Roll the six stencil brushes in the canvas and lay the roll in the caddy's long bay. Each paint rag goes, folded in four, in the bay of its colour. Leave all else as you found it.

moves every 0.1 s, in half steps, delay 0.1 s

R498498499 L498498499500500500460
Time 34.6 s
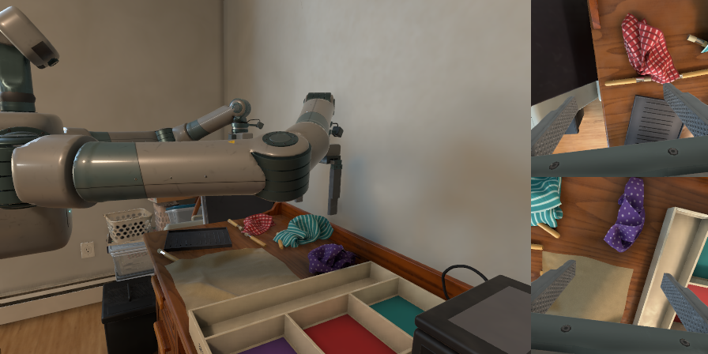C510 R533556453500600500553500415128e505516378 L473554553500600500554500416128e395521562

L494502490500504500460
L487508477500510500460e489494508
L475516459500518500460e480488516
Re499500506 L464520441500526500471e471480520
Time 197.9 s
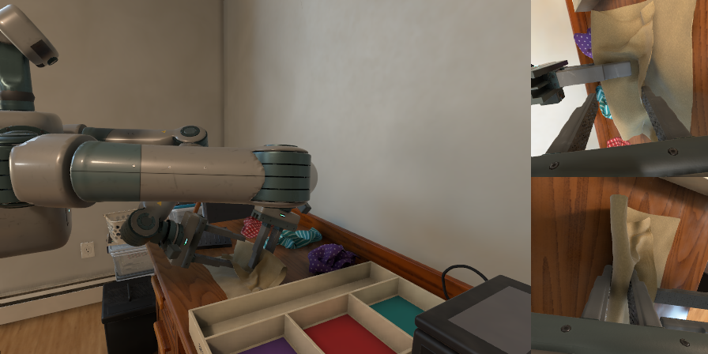C510 R494598445465591480421459454022e505520376 L482587448579541546465591480065e440517489

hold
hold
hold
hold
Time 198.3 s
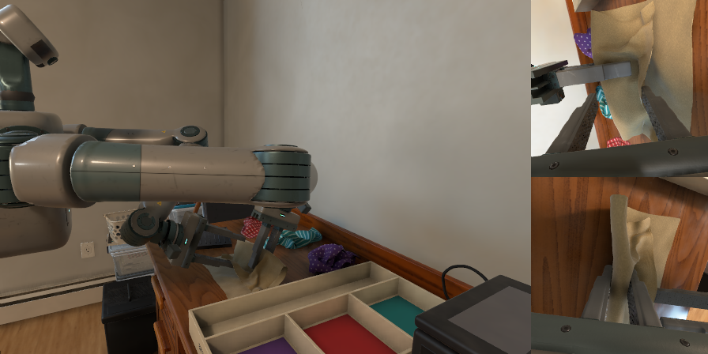C510 R494598445465591480421459454022e505520376 L482587448579541546465591480065e440517489

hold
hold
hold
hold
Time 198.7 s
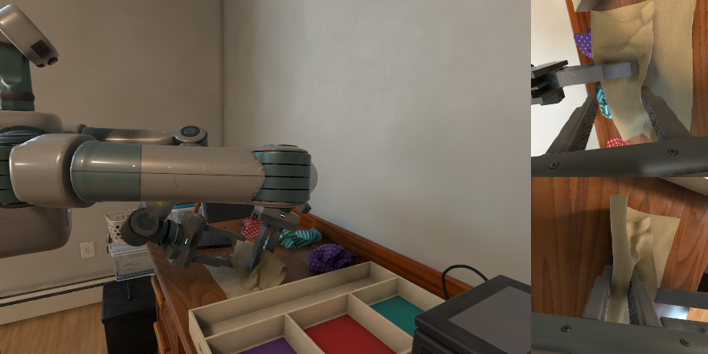C510 R494598445465591480421459454022e505520376 L482587448579541546465591480065e440517489

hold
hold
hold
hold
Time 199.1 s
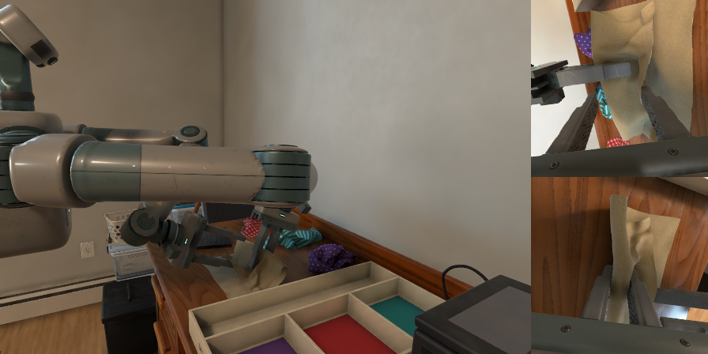C510 R494598445465591480421459454022e505520376 L482587448579541546465591480065e440517489

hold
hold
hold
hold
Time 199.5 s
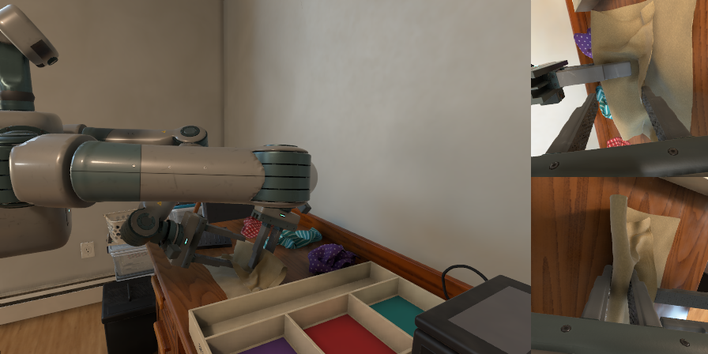C510 R494598445465591480421459454022e505520376 L482587448579541546465591480065e440517489

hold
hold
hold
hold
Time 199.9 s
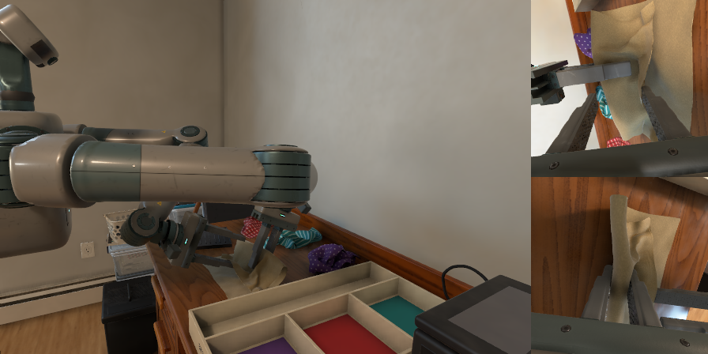C510 R494598445465591480421459454022e505520376 L482587448579541546465591480065e440517489

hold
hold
R498500499498500499497
hold
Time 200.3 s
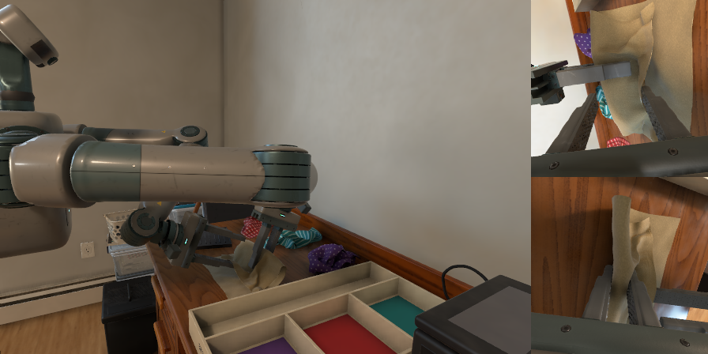C510 R494598445465591480421459455017e505520376 L482587448579541546465591480065e440517489

R497500501500500500497
hold
hold
R498502499500500500496
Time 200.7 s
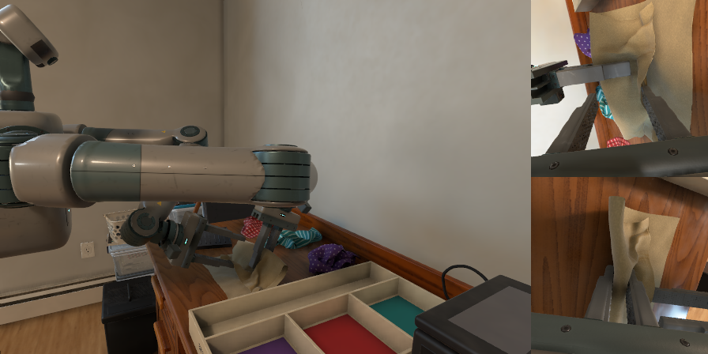C510 R494598445465591479421459455017e505520376 L482587448579541546465591480065e440517489

R496502498500500500509
L490490497
L480480491
L477472492494502503500
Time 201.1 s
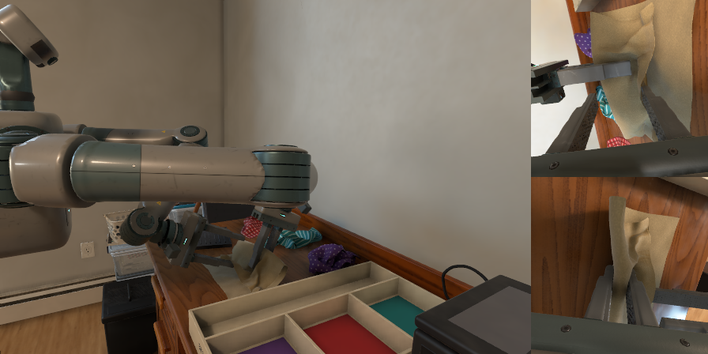C510 R494598445464591480421459455018e505521376 L481586447579541546465591480065e440517489

R497500501499500497500 L480470498486504508500
L483472514476508514500
L481472526469510519500
L474474538465512522500e458466634
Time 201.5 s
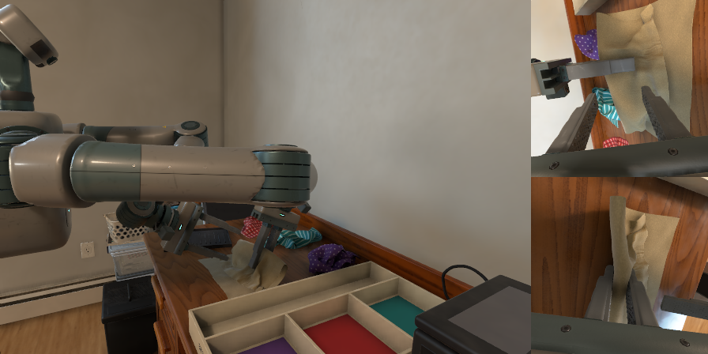C510 R494598445465591479421459455017e505520377 L477581449577552537456585470065e437512501

L469476544465512522500e446468648
L465480547462514523500e431476651
L464484549462514523500
L465490547462514523500
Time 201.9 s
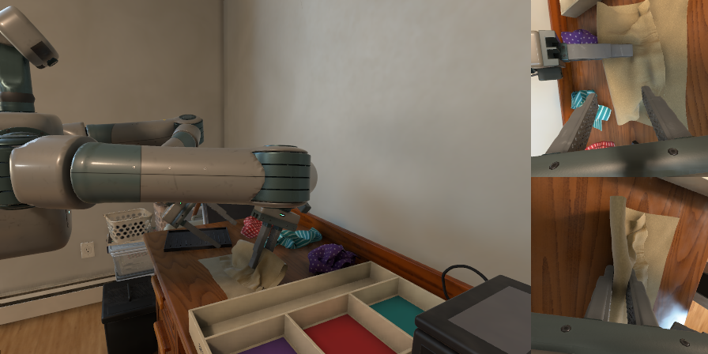C510 R494598445465591479421459455017e505521376 L472577457570569516442569456065e426507528

L468494546464512524500
L472500546464512524500
L477506547464514524500
L481512547463514525500
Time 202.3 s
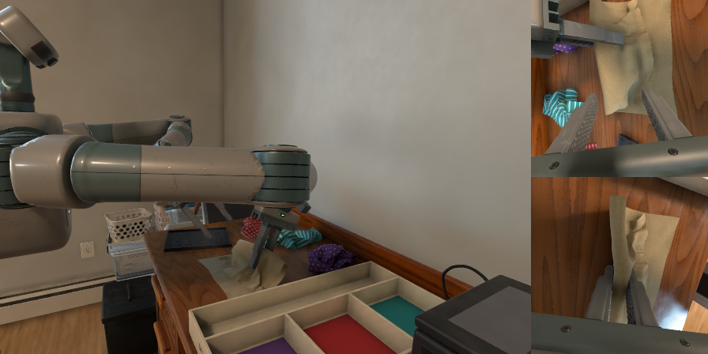C510 R494598445465591479421459455017e505521376 L467577466559581494429548448065e408509551

L485514549463514525500
L490518552463512525500
L493524553464512524500
L498528554465512522500
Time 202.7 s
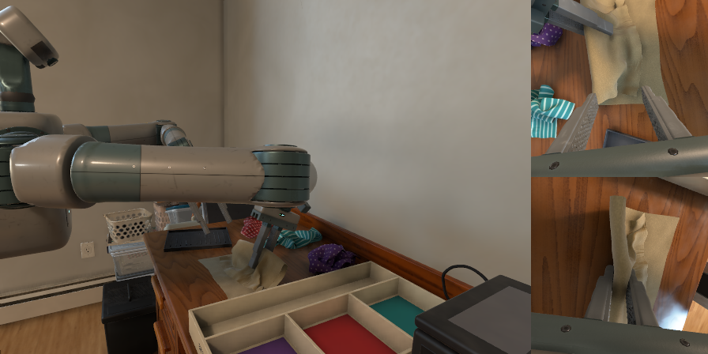C510 R494598445465591479421459455017e505521376 L465580474546585473420526446065e393512563

L498528549469510519500
L499524538475508516500
L500518530483506511500e477524513
L500510516490504506500
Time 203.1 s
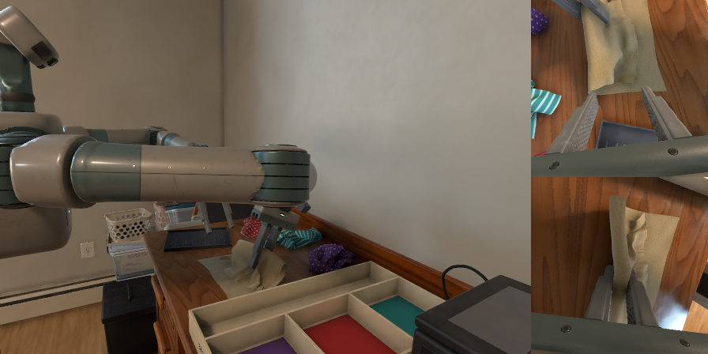C510 R494598445465591479421459455017e505521376 L465585482533583455415506448065e381519570

hold
L497502501497500501500
L498500499
L498500499500500500500
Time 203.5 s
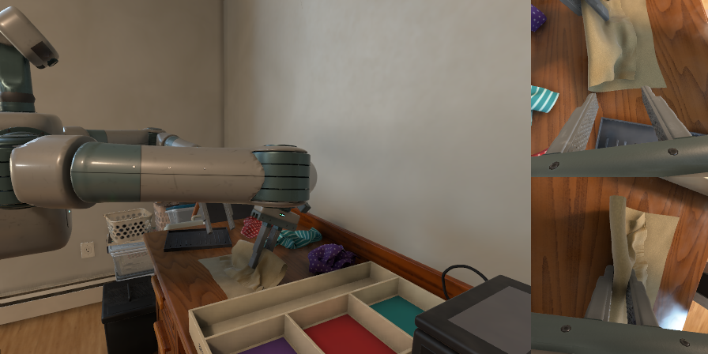C510 R494598445465591479421459455017e505521376 L465586484531582451414503449065e379521571

hold
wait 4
L499500497
hold
hold
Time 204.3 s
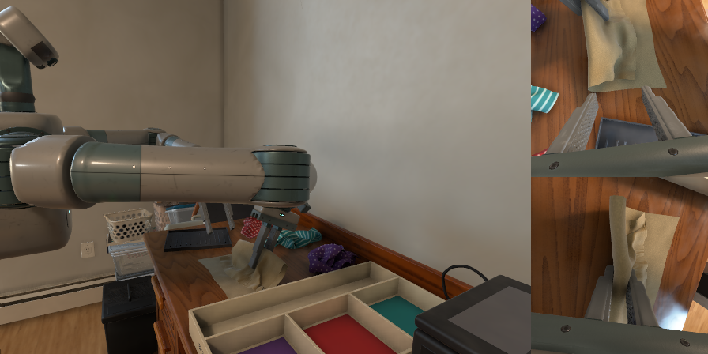C510 R494598445465591479421459455017e505521376 L465587484531582452414503449065e380521571

hold
R499502497502500496500
R499504497503500495500 L498498499
R499506497506500489500
R498508499507500488500
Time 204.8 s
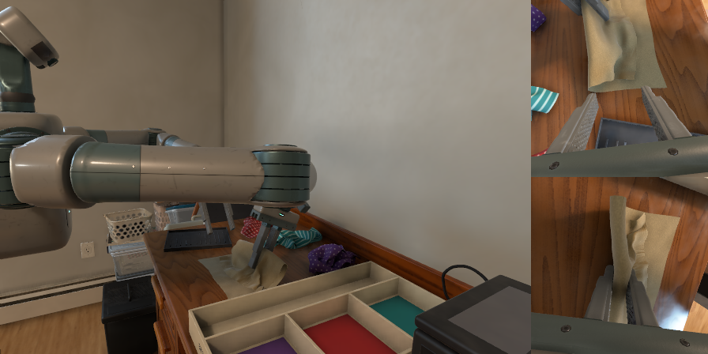C510 R494598445467592480420461454018e505520375 L465587484531582452414503449065e380521571

R498512499509500484500
R499514497509500484500
R499518497509500484500
R499520497508500486500
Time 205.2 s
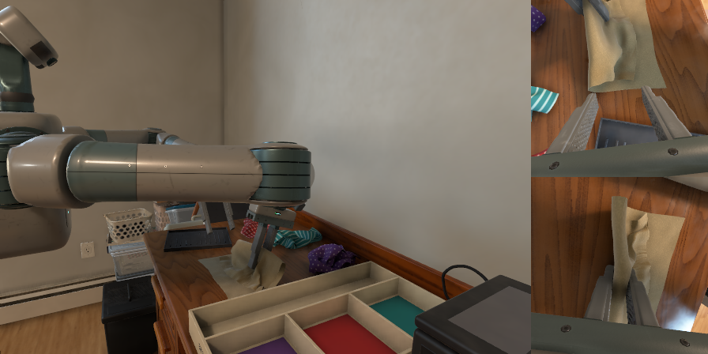C510 R494598445475596485417471453018e505519371 L465586484531582452414503449065e380521571

R499522497507500488500
R499522497506500489500
hold
R497524496501500494500
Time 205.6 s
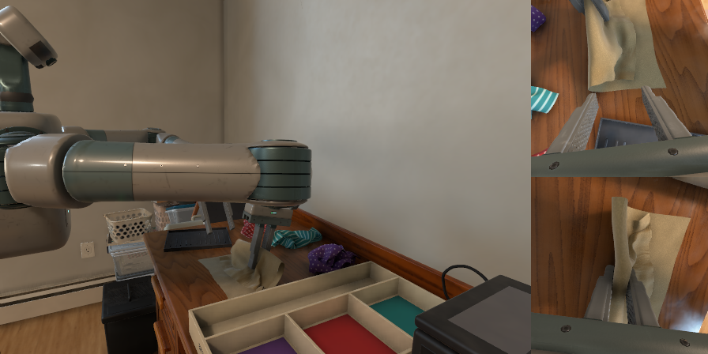C510 R494598446480597489416477451018e505518369 L465586484531582452414503449065e380521571

hold
hold
hold
R497524496
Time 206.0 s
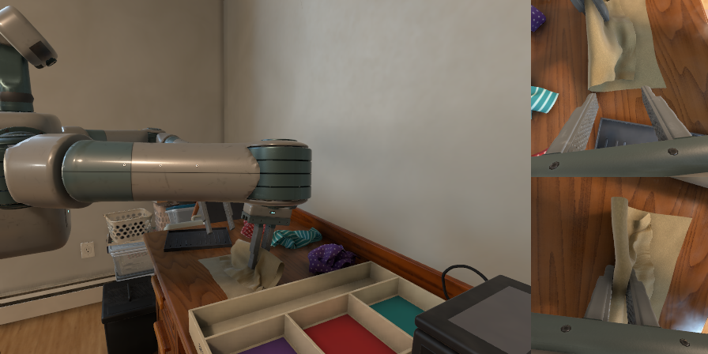C510 R494598446482598490415479451018e505518369 L465586484531582452414503449065e380521571

R500500500500500500500
hold
hold
hold
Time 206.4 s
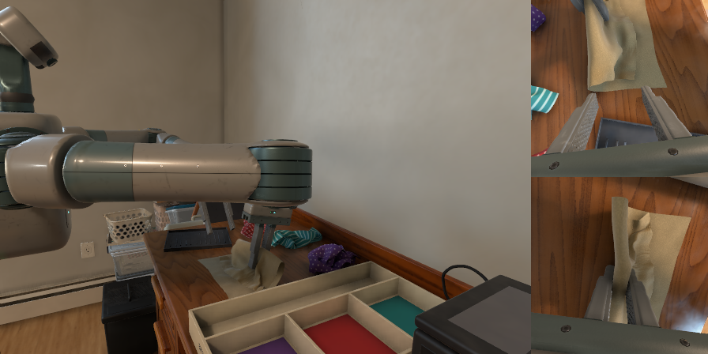C510 R495598446481598489415478451018e505518369 L465587484531582452414503449065e380521571

hold
hold
hold
R498498499
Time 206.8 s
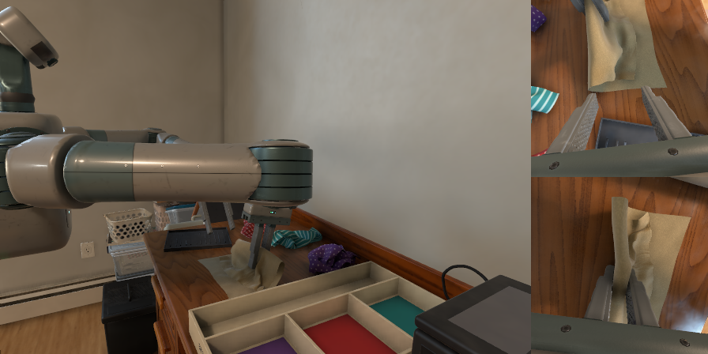C510 R494598446481598490415479451017e505518368 L465586484531582452414503449065e380521571

hold
hold
hold
hold
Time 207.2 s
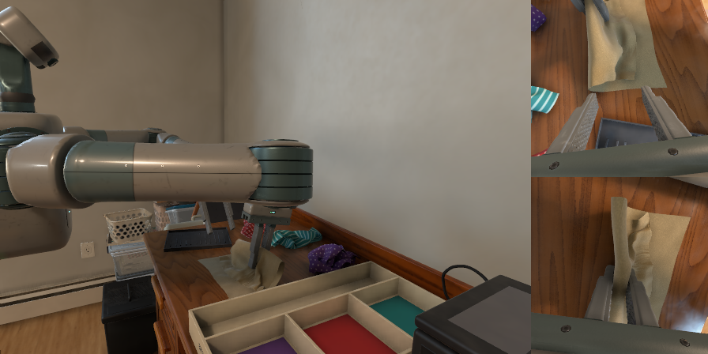C510 R494597446481598489415479451017e505518368 L465586484531582452414503449065e380521571

R498500499500500500514
R498500499500500500513
hold
hold
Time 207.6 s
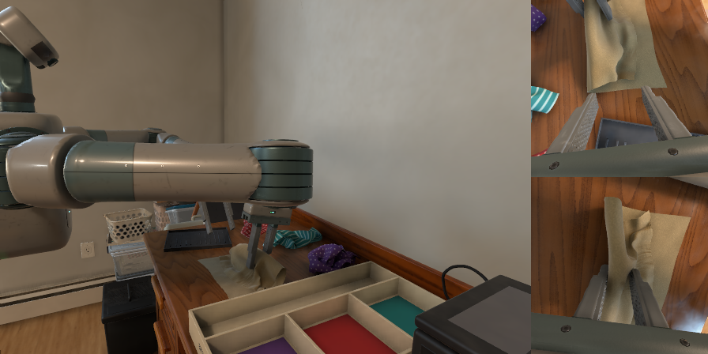C510 R494598446481598489415479451030e505518368 L465586484531582452414503449065e380521571

hold
hold
hold
hold
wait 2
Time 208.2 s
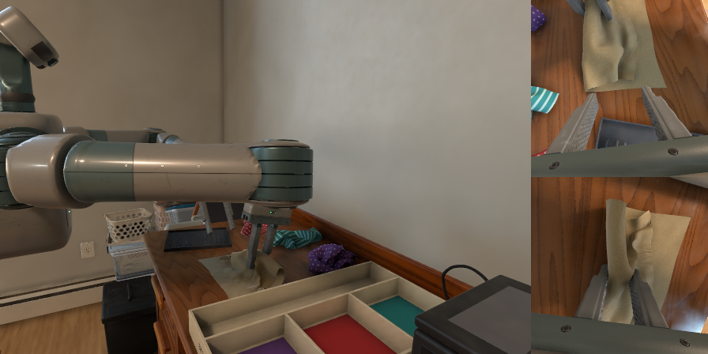C510 R494598446481598489415479451030e505518368 L465586484531582452414503449065e380521571

hold
hold
R501500498499500497500
hold
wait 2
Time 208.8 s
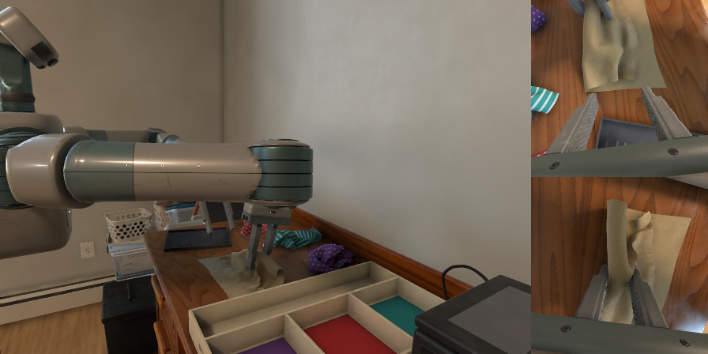C510 R495598445482598489415479451030e505518369 L465586484531582452414503449065e380521571

hold
R498498499500500500520
hold
hold
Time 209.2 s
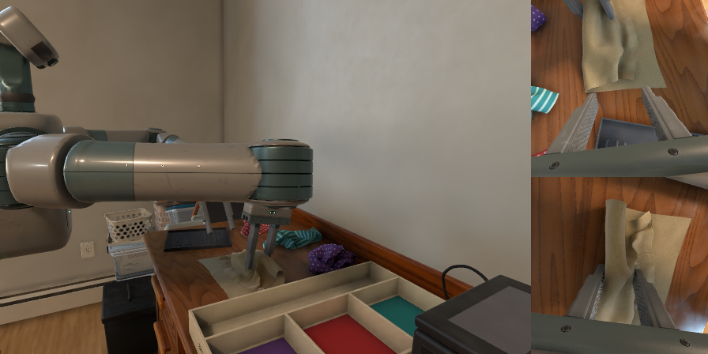C510 R495598445482598489415479451051e505518369 L465586484531582452414503449065e380521571

hold
hold
hold
hold
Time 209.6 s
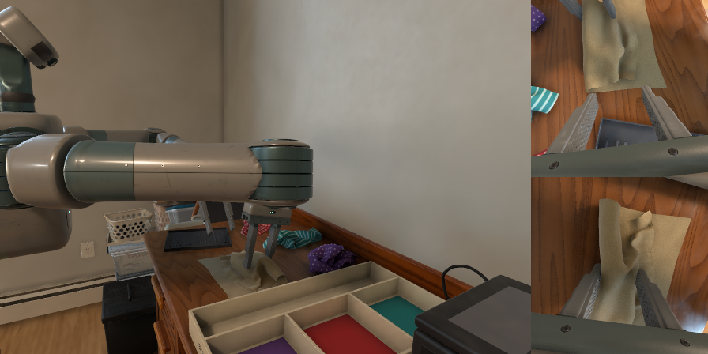C510 R495598445482598489415479451050e505518369 L465586484531582452414503449065e380521571

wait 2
R496500498501500498500
R497498496503500495500
R500480496504500493500
R504460497505500491500
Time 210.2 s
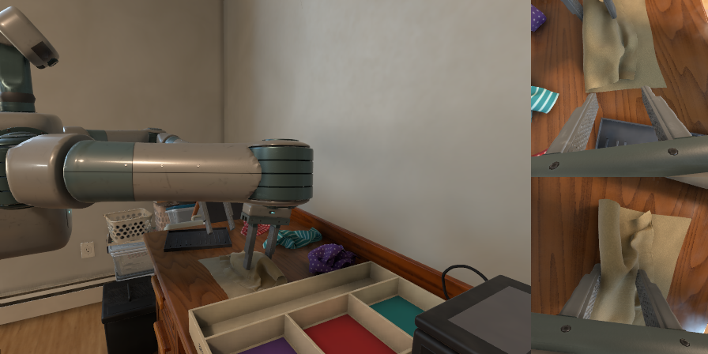C510 R495597445485598490415482451050e505517367 L465587484531582452414503449065e380521571

R503452499504500493500
R501460498503500495500
hold
R500490500
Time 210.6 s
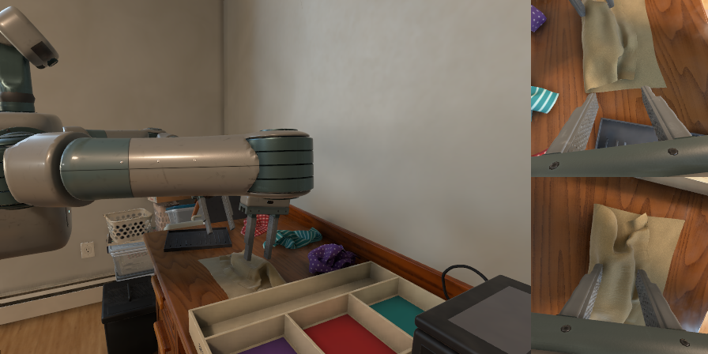C510 R495590445488599492414486451050e505513365 L465586484531582452414503449065e380521571

hold
hold
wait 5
R497496494501496498478 L497496496501496503462
R494490490501488498500 L497496494501490507500
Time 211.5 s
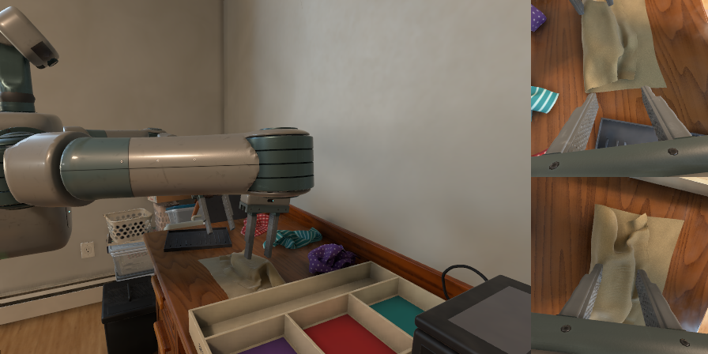C510 R495590445488599492414486451050e504513365 L465586484531582452414503449065e380520571

R493484483504480497500 L494494490502482513500
R491480479504472497500 L493492487505476516500
R491478475505468496500 L492490486506470519500
R490476472505464496500 L493492484506466522500
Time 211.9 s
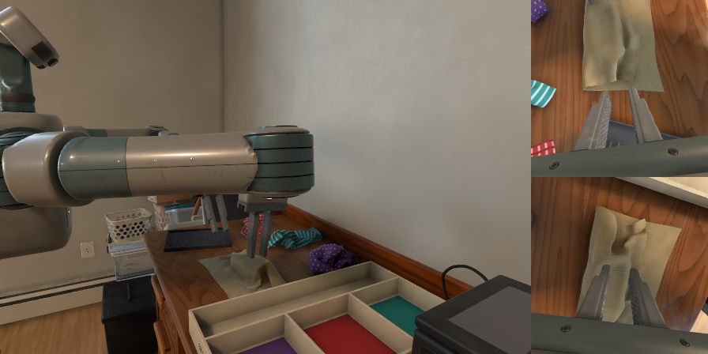C510 R494587442491599493422488439028e504512361 L465586482530585457421497439027e384516569

R489478471505462496500 L491494484505464523500
R489482471506460497500 L491494484507464524500
R489486471506460497500e493490467 L491494484508466523500
R489488471505460496500e494492469 L489496483506466522500e543466467
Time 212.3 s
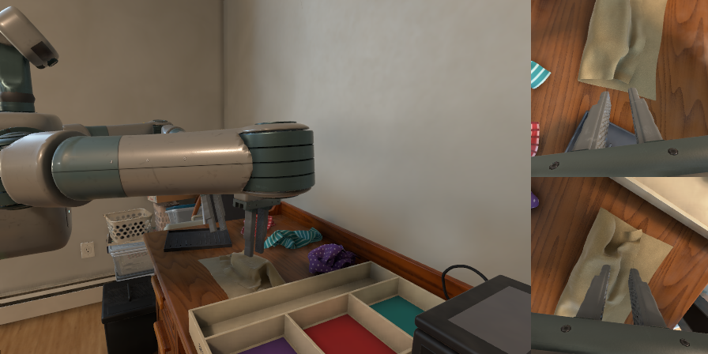C510 R493584437495600495438493421028e503511354 L463585479525591466438489423027e391510564

R489488471505460496500 L489496483505466523500e541466468
R488488473504460497500 L486496483505464523500
R487492474504462497500 L489496483505464523500
R486494476505462496500 L489498483506464522500
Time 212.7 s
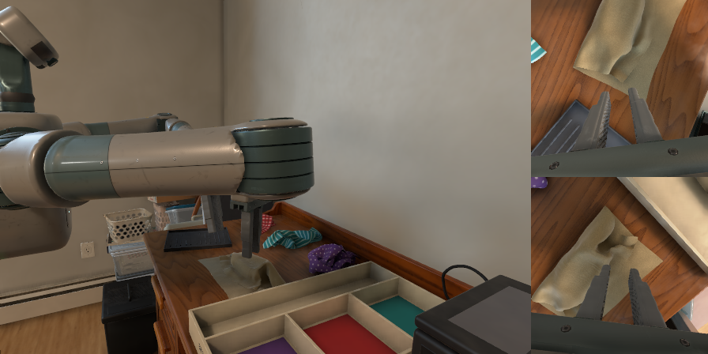C510 R491582432499600498460497408028e502510348 L461584476518595475459484410027e398504558

R486496476504462497500 L491498484507464517500
R487498477503460499500 L488500484507462513500
R487500477501460498500 L487502486508460511500
R487504477500460500500 L487504486508460511500
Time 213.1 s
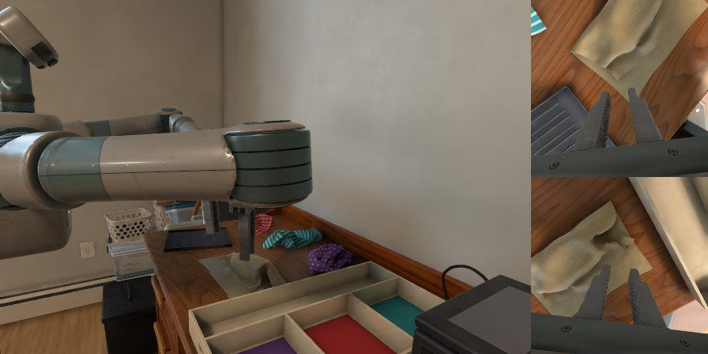C510 R489581428500600500481500402028e500511344 L460584473513597481480484403027e403501554

R485508478500460500500e494504481 L485506485508460511500
R485510478500460500500e494504481 L485510485508460511500
R485514478500460500500e494508485 L485512485508460511500
R485516478498460499500e495508484 L485512485508460511500
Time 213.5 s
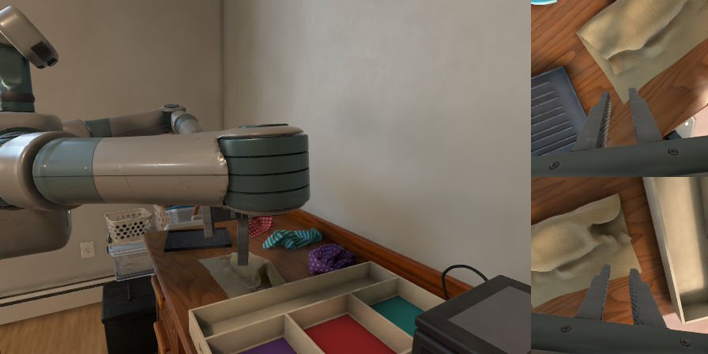C510 R487583424501600500507500400028e499512340 L458585471510599489506489401027e408497548

R484520480498460499500 L488512484508460511500e528490465
R486520481500462500500 L488512484506460510500e527488463
R485520482500464500500 L488512484506464510500e527496467
R486518483500468500500 L487512486507468508500e522498473
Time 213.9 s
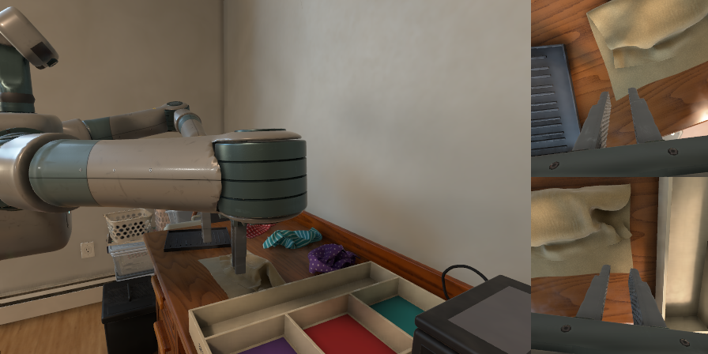C510 R484586420501600500532500405028e498513336 L456588468505600496532495405027e414495541

R488514489500474500500 L490510490505474507500
R490510492500482500500 L491506495503482504500
R495506497 L495502497501490503500
R496502500
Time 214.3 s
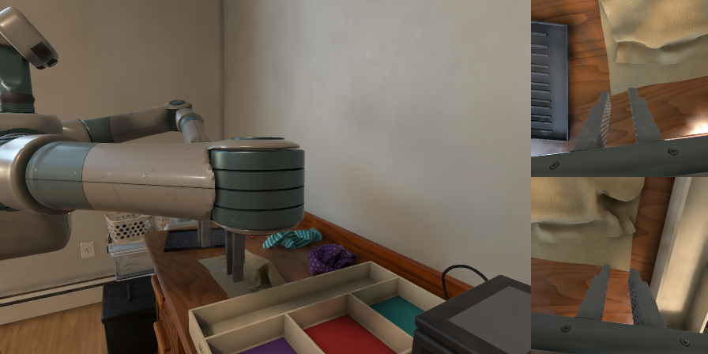C510 R483590417501600501549500413028e497515334 L454590466500600500549500413027e417495537

hold
hold
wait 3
R498498504 L496498503
hold
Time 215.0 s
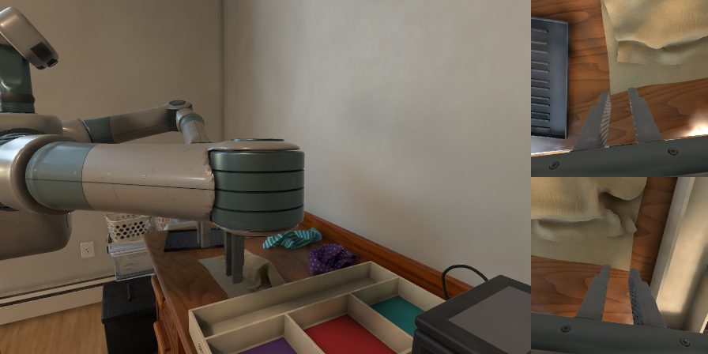C510 R482590417501600500549500413028e497515334 L454590466500600500550500413027e417495537

hold
hold
hold
R495506497 L495508497
R491516495 L494518494
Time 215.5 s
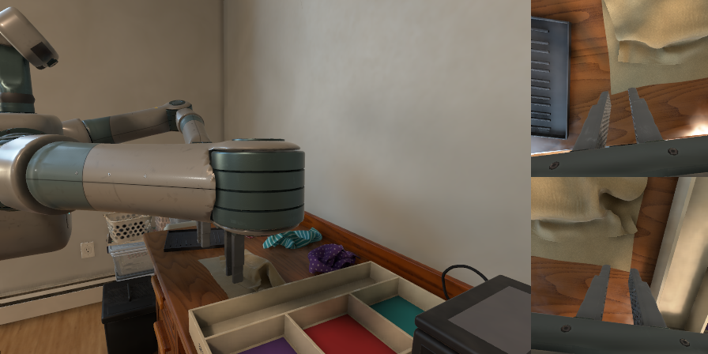C510 R482590417501600500549500413028e498516334 L454590466500600500550500413027e417495537

R488528493 L492532493
R485536494 L492538493
R487542495 L491544495
R491542495 L493544496
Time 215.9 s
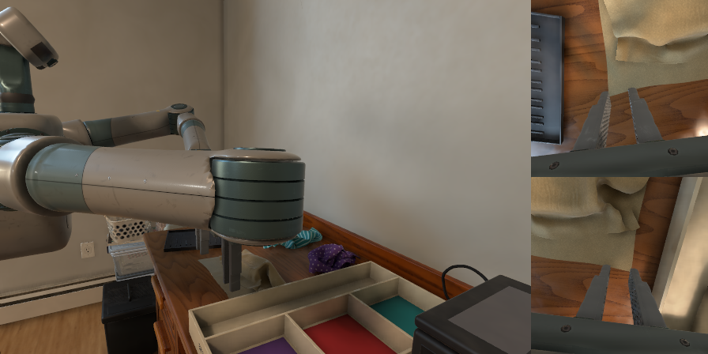C510 R481596416501600500549500413028e497518334 L453596465500600500550500413027e418498536

R496536498500498500500 L494538499
R498528499 L497528501
L499516502
R497506501
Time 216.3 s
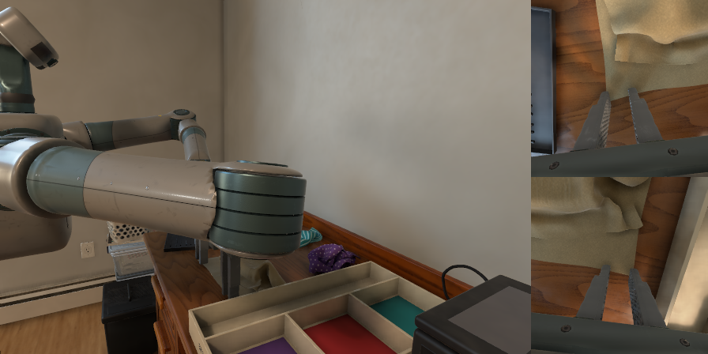C510 R480603416500600500550500413028e497522334 L453603464499600500550500413027e420504536

hold
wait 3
L497500501
R498502499 L497502501
R498504499 L497506501
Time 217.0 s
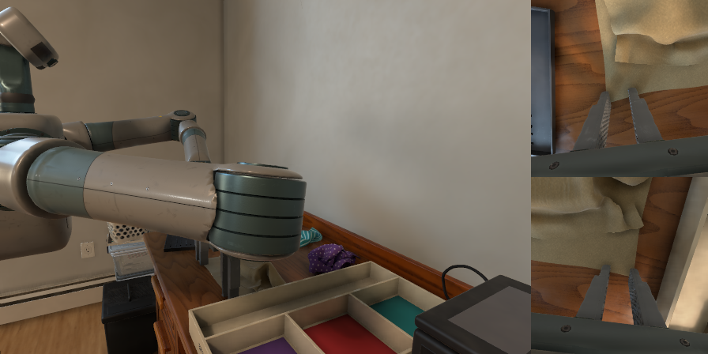C510 R480603416501600500550500413028e498522334 L453604465500600500550500413027e420504536

R498506499 L498506499
R499506502 L497508501
R497506501 L497506501
hold
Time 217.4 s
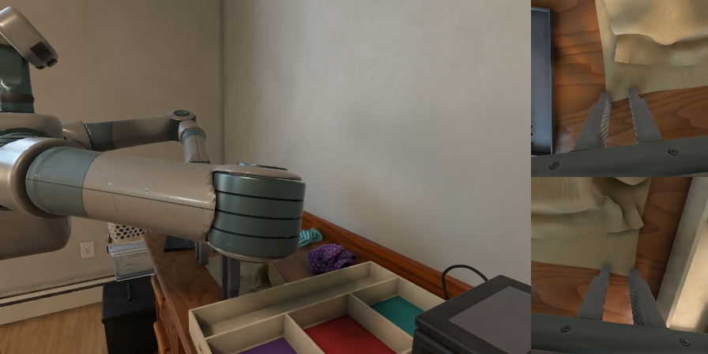C510 R480604416501600500550500413028e497523334 L453604465500600500550500413027e420504536

hold
hold
hold
R497504501
hold
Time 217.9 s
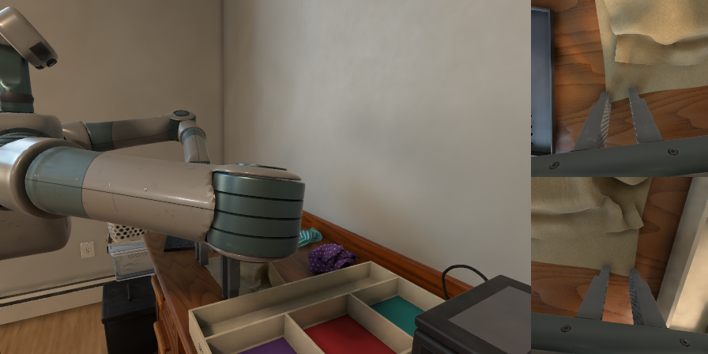C510 R480604416501600501550500413028e497523334 L453604465500600500550500413027e420504536

hold
hold
R497504501500500500497 L498506499500500500497
L498504499
R496504503499500502497 L498504499500500500497
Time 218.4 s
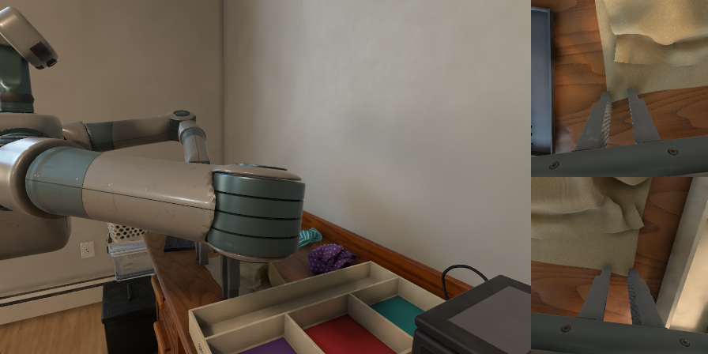C510 R480604416501600501550500413026e497523334 L453604464500600500550500413025e420504536

L499506497
R495504504498500499497 L499506497500500500497
R495504504 L500504496
R495504504500500500497 L499504497500500500497
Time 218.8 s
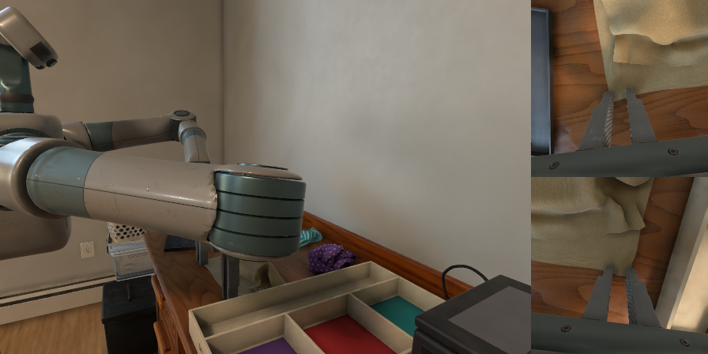C510 R480604416501600500550500413020e498523334 L453604464500600500550500413020e420504535

R495504504 L500506496
R495504504499500502497 L500506496500500500497
L500504496
R495506504500500500497 L499504497500500500497
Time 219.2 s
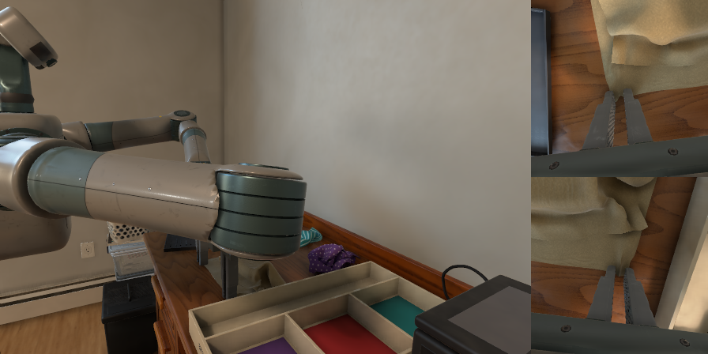C510 R480604417501600500550500413014e498523336 L453604463500600500550500413014e421504534

R495504504 L500506496
R495504504500500500497 L500506496500500500497
R495504504
R495504504500500500497 L501504498499500502497
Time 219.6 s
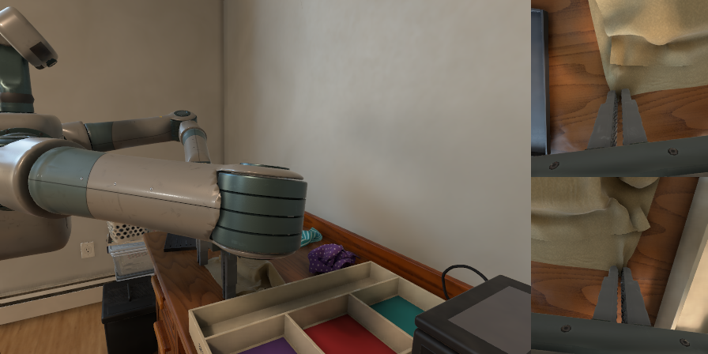C510 R479604418501600500550500413006e498523336 L454604463500600500550500413007e421504534

R495504504 L502504496
R494504503 L500506496
hold
hold
